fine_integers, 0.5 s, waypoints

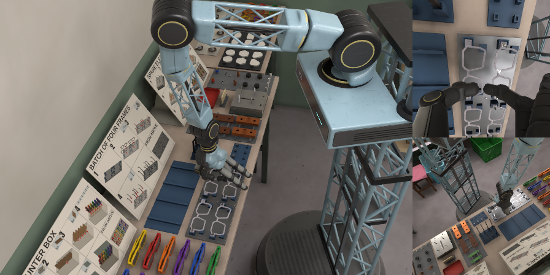R 466 -74 56, -9 4 -100, -92 38 9, 8, tips 0 -17 157, 30 125 157, 0 15 160, -30 123 159. Camera 532 1026 1390, -3 -71 -71, -99 11 -7
46609,-7356,5577,17177,-25664,-1241,801,0,-1676,15738,3034,12481,15693,0,1456,15978,-3034,12283,15873

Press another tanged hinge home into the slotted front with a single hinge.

38045,-21072,5540,17153,-25633,-1210,794,0,-1622,15752,3034,12478,15706,0,1468,15971,-3034,12503,15688
